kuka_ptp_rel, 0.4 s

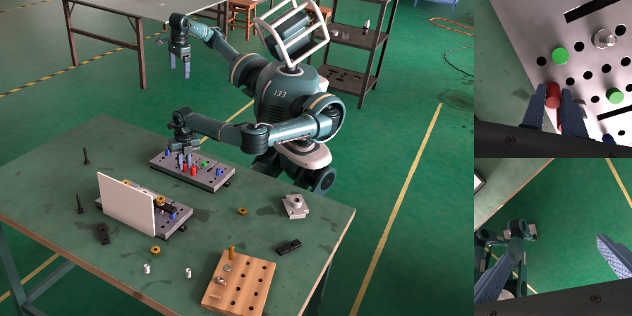R joints 41 101 -6 118 -64 116 -151, 269 -419 266, 0 0 -100, 0 -100 0, 110. L joints 94 3 -97 79 -85 83 -24, 452 -60 56, 0 -1 -100, -99 17 0, 19. Torso joints 325. Base. Camera 1096 1111 1003, -50 -66 -56, -82 57 5

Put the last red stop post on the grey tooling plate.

R: PTP_REL {A1 0.22, A2 0.05, A3 -0.23, A4 0.01, A5 0.02, A6 -0.03, A7 -0.05}
L: PTP_REL {A1 0.03, A2 -0.08, A3 -0.06, A4 0.04, A5 -0.08, A6 0.00, A7 0.11}
L: GRIP(31.4)
